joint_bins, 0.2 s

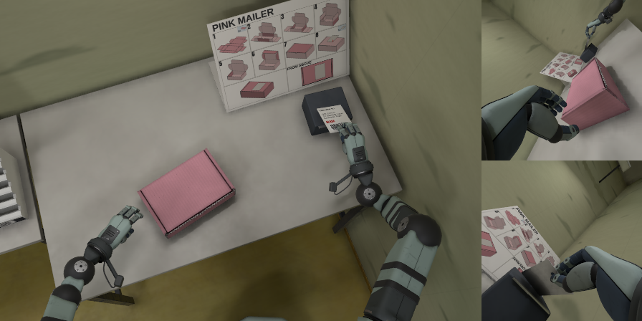R joints 94 58 8 74 -74 42 -74, 581 -525 927, 86 -20 -47, 46 -10 88, 0, tips 14 35 104, 19 42 106, 3 42 104, -10 40 101. L joints 103 36 38 82 -21 -17 -80, 608 104 903, 25 -40 -88, -45 76 -47, 37, tips 12 -15 104, 18 -64 105, 3 -64 105, -11 -65 102. Torso joints 714. Base. Camera 258 -30 2143, 29 -15 -95, -46 -89 0

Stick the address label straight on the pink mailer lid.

157 135 117 153 130 123 113 0 128 128 128 128 128 128 128 128 128 128 129 128 132 124 127 129 135 131 131 169 128 133 128 128 122 128 128 122 128 128 122 128 128 128 128 128
